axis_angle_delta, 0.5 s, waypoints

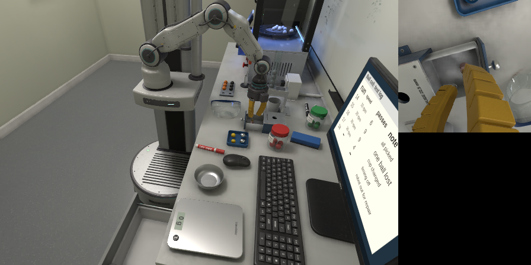R 100 491 791, 0 0 -100, 0 -100 0, 22. Camera 1029 416 1397, -76 -16 -63, -20 98 0

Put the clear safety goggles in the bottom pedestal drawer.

position: -0.1 0.1 1.6; rotation: -0.48 -0.86 -0.18 0.1; gripper: 2.0
